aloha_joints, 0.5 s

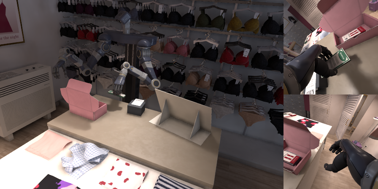R joints 37 44 -20 90 45 -84 6, 591 -266 238, 17 42 -89, 98 -2 18, 52, tips 15 13 124, 20 81 125, 4 81 125, -12 81 121, -27 83 109. L joints 58 35 -95 128 0 -95 58, 419 140 133, 13 0 -99, -98 -16 -13, 50, tips 16 -13 125, 21 -78 125, 4 -78 125, -12 -75 122, -28 -74 109. Torso joints 655. Base. Camera 1718 935 820, -83 -36 -41, -43 90 7
[1.006, 0.618, -1.659, 2.233, -0.007, -1.663, 1.008, 0.52, 0.016, -0.013, 0.125, 0.021, -0.078, 0.125, 0.004, -0.078, 0.125, -0.012, -0.075, 0.122, -0.028, -0.074, 0.109, 0.644, 0.766, -0.346, 1.579, 0.782, -1.471, 0.109, 0.54, 0.015, 0.013, 0.124, 0.020, 0.081, 0.125, 0.004, 0.081, 0.125, -0.012, 0.081, 0.121, -0.027, 0.083, 0.109, 0.655, 0.000, 0.000, 0.000]

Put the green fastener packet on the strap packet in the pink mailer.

[0.596, 0.757, -1.330, 1.953, 0.161, -1.639, 1.006, 0.36, 0.016, -0.026, 0.123, 0.021, -0.070, 0.124, 0.004, -0.073, 0.124, -0.012, -0.076, 0.122, -0.027, -0.074, 0.109, 0.643, 0.767, -0.346, 1.579, 0.782, -1.472, 0.110, 0.55, 0.015, 0.013, 0.124, 0.021, 0.080, 0.125, 0.004, 0.080, 0.125, -0.012, 0.081, 0.121, -0.027, 0.083, 0.109, 0.654, 0.000, 0.000, 0.000]
